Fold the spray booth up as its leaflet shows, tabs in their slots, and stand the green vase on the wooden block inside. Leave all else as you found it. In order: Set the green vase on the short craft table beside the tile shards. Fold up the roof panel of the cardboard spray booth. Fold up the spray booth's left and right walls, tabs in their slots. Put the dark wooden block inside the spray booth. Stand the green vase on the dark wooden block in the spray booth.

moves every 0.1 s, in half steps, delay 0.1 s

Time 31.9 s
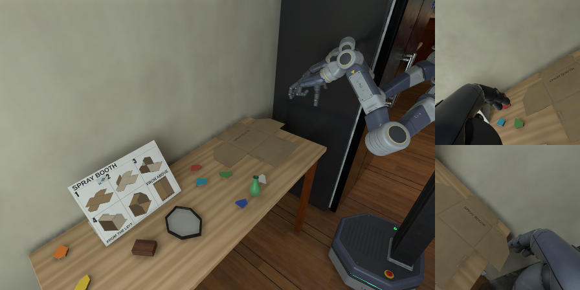C536 R622641563500600500417500556096t515488623i521606624m504606625r487607622l472604602e690650538 L586624490489599508582514444090t515505625i524401626m507401625r490459566l479461560e629622408

R503498500 Lt500502499i497498499m499514498
Lt500504499i494496499m498541483
Lt500506499i493494499m499551461
Lt500505499i494496499m501537455
Lm501516468
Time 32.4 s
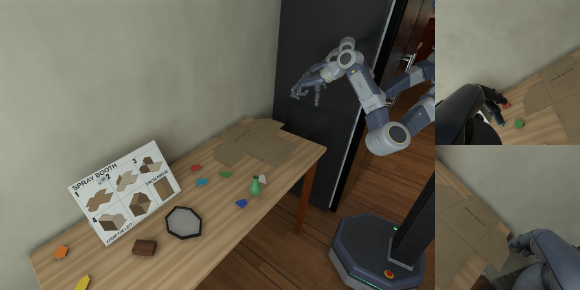C536 R621641563500600500417500556096t515488623i521606624m504606625r487607622l472604602e690650538 L586624490489599508582514444076t515509624i518396625m505441608r490459566l479461560e629622408

hold
Lm500501495
hold
Rm500499500
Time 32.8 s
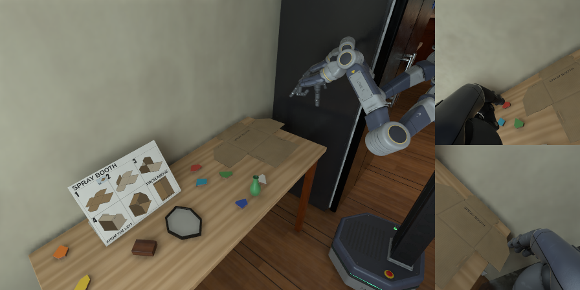C536 R621641563500600500417500556096t515488623i521606624m504606625r487607622l472604602e690650538 L586624490489599508582514444071t515512623i515395624m506457575r490459566l479461560e629622408

Ri498500500m500485500r500492501l500499501
Ri496500500m500453485r500462496l502480507
Ri495500500m501445465r502437471l505448498
Rm502458453r502446450l507437471
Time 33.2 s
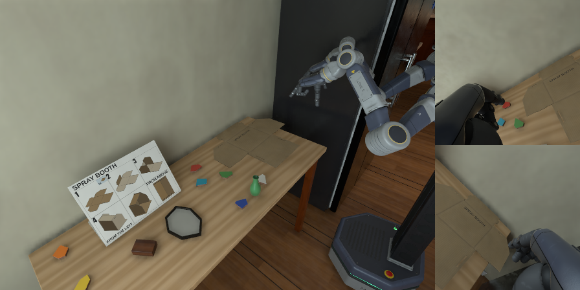C536 R621641563500600500417500556086t515488623i518605624m504573619r487581621l473592607e690650538 L586624490489599508582514444071t515512623i515395624m506456575r490459566l479461560e629622408

Ri498500500m502482464r502473451l505458452
Rr501495472l502486464
Rl500500482
hold
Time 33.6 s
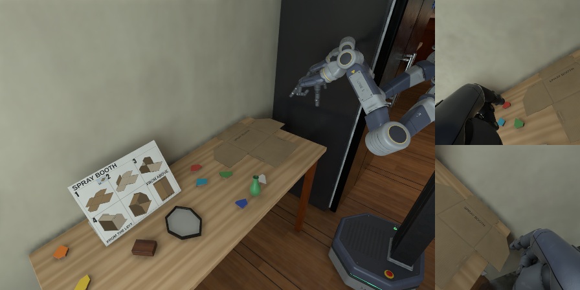C536 R621640563500600500417500556072t515488623i516605624m506544575r490540568l478538564e690650538 L586624490489599508582514444071t515512623i515395624m506456575r490459566l479461560e629622408

Rm500500499r500500499l500501497 B501501499
Rl501501499 B504506496
Rl501501499 B508512492
B512518488
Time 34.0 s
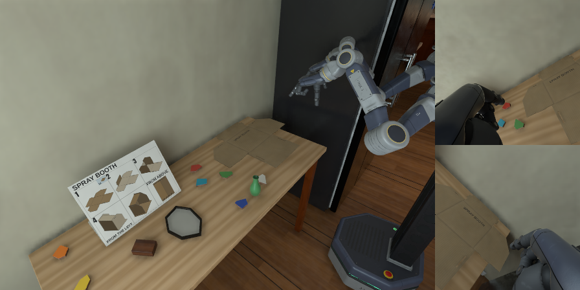C536 R621640563500600500418500557072t515488623i516605624m506544574r490540566l479539560e689649537 L585624491488599508581514443072t515512623i515395624m506456575r490459566l479461560e627622409

B516524484
B521529481
B525534477
B528539473
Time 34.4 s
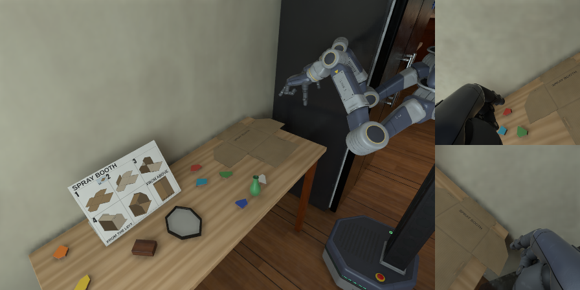C536 R612640564500600500421500561072t515488623i516605624m506544574r490540566l479539560e681649535 L572624494489599509578514439072t515512623i515395624m506456575r490459566l479461560e613622410

B530544470
B533547468
B536550466
B538553464
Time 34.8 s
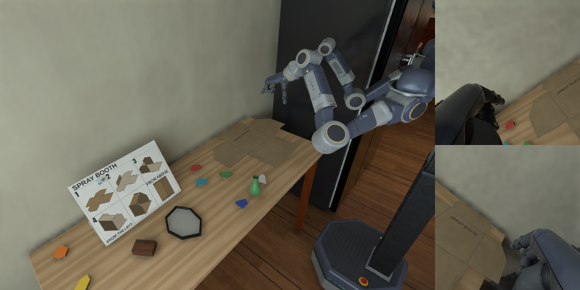C536 R599640568500600500427500568072t515488623i516605624m506544574r490540566l479539560e665649533 L552624502490599510572514432072t515512623i515395624m506456575r490459566l479461560e586622414

B540555463
B541556462
B541557461
B541558460
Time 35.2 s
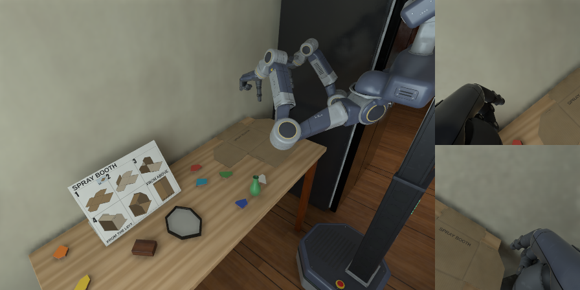C536 R581641574500600500435500576072t515488623i516605624m506544574r490540566l479539560e643649532 L527624514491599511564514424072t515512623i515395624m506456575r490459566l479461560e551622422

B541557461
B541556462
B539554463
B537552464
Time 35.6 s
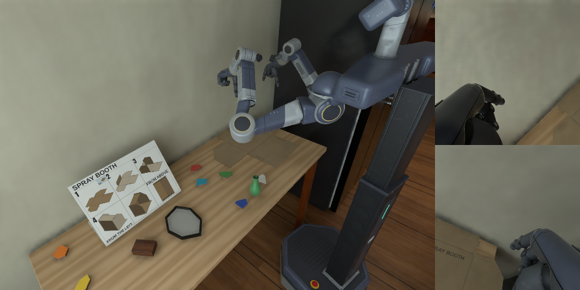C536 R565640582500600500445500584072t515488623i516605624m506544574r490540566l479539560e621650533 L504624529493599512554514417072t515512623i515395624m506456575r490459566l479461560e517622435

B535549466
B533545469
B530541472
B526537475
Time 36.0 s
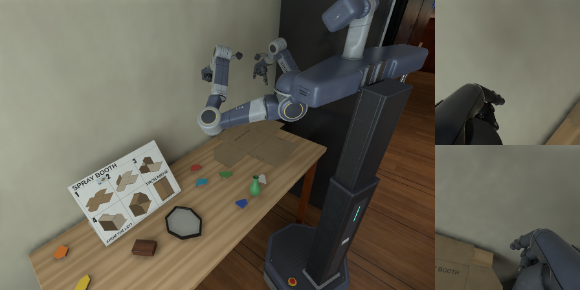C536 R552641591500600500454500589072t515488623i516605624m506544574r490540566l479539560e603650536 L486624544494599512546514412071t515512623i515395624m506456575r490459566l479461560e488621450

B522532478
B518527482
B515521486
B511515490
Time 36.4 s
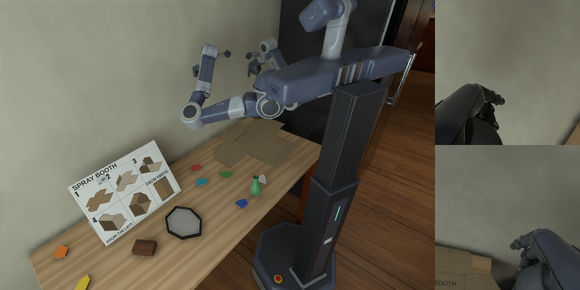C536 R544641597500600500459500591072t515488623i516605624m506544574r490540566l479539560e590650540 L475624554495599513540514409071t515512623i515395624m506456575r490459566l479461560e470621462

B506509494
hold
hold
hold
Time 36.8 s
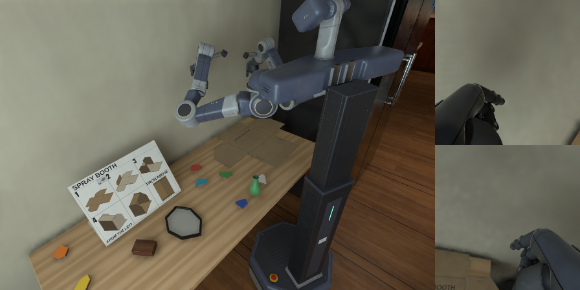C536 R542641599500600500461500592072t515488623i516605624m506544574r490540566l479539560e587650541 L473624557495599513539514409071t515512623i515395624m506456575r490459566l479461560e465621465

hold
hold
R498504499t500501500 L500504503i500501500
R502522491500496500500 L511518509498500499500t500496501i500505501
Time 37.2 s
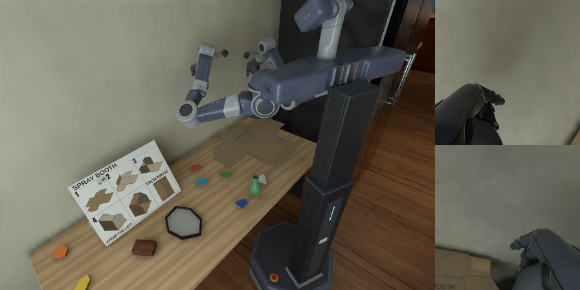C536 R542641599500600500461500592072t515488623i516605624m506544574r490540566l479539560e587649541 L473624557495599513539514409071t515512623i515395624m506456575r490459566l479461560e465622465

R503542480500494500500 L524538514496500499500t500492501i500508501
R504564470500490500500t500501501i500498501 L536560526493502499500t500495502i500508502m500500499
R502582466500488500500t500502501i500497501 L542578537491502498500t500487503i500517502m500500497r500500498l500500498
R499592463499486502500 L546586539493502497500t500495500i500504500m501500500r500501500l501500500e514532534
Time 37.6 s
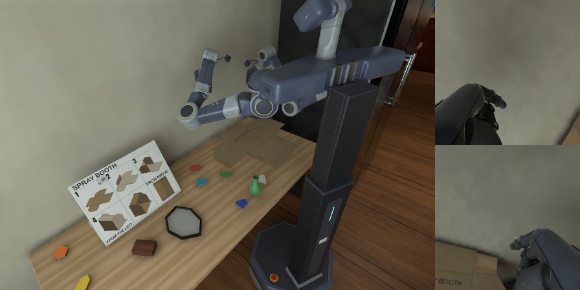C536 R542652594501600500455500590070t515489623i516604624m506544574r490540566l479539560e590657537 L478635561496600509538510408061t515506625i515404626m506456574r490459566l479461560e466625468

R498592460499486502500t500503501i500497501 L544586538493502497500i500501499m500500501r500500501l500500501e513528531
R500592462502488501500t500504501i500494502r500501499 L541586535493500497500t500499499r500500501l500500501e517530534
R503592464502488501500i500497500 L541586535493500497500t500495500i500509500m500500498r500500499l500500499e520532536
R503592464500486500500t500506502i500493502m500500499l500500499 L542584537491502498500t500499500i500503499m501500500r499500500l500500499e521530537
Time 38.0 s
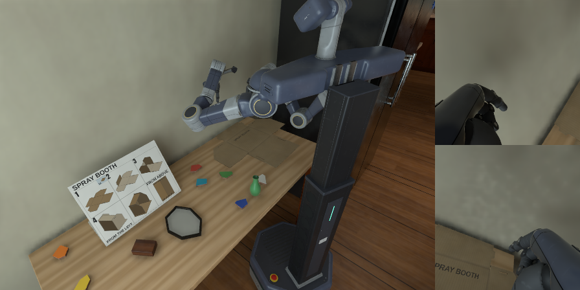C536 R541673586500600500447500585064t515493625i516599626m506544574r490540566l479539560e600670526 L487655570499600502538502407052t515499625i515408625m506456574r490460566l479461560e469632475

R500590462500486500500t500502499i500500499m500500501l500499500 L542584537491502498500t500498499i500504493m500500501r500500501l501500500e523528539
R500592459500486500500t500504501i500496501m500500499l500500499 L542584537493502497500t500499498i500500493m500500501r500500501l500500501e524528540
R500594459500486500500t500511501i500488501m500500497r500500498l500500498 L543582539493502497500t500497496i500502492e527528542
R498594460499488502500t499500499i499503498m500500501r500500501l501500500 L544582538493500497500t500495493i500502495e531524545
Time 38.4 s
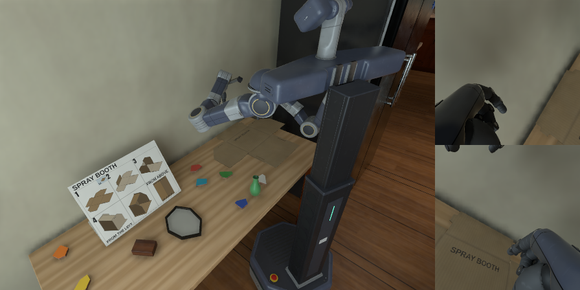C536 R541693578501600500438500578056t515497625i516592627m506544574r490541565l479539559e611678517 L496674578502600495536495407045t515496624i515415619m506456574r490460566l479461560e474638484

R500592462499488502500m500500501l500500501 L545584536493500497500t500496493i500504493
R500592462500486500500t500495498m500500502 L544584538493502497500t500496492
R498590460502486501500t500500499i500507498 L543584539491502498500t500495491i501504493
R499586466502488501500t500501500i500505498 L540584540491502498500t501495492
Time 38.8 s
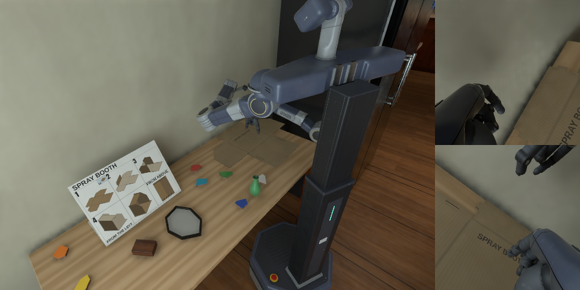C536 R540714569501600500430501572055t515498624i515592627m506544574r490541566l478539560e621682510 L506692587504599488535487407037t515490615i515419611m506456574r490460566l478461560e482644493

R501578473500492500500i500506498 L540586540493500497500t501495494i501504497e547512550
R501564483499496502500t500510501i500499500m500500499r500500499l501500499 L539588541494500498500t501496496e551508551
R500552490t501500500i500506498m500500501r500499500l501500500 L536584539494502498500t500497499
R502540494t500499500i500505498m500500501 L532568531495502496500t500491498i501508498m500500498r500500498l500500498
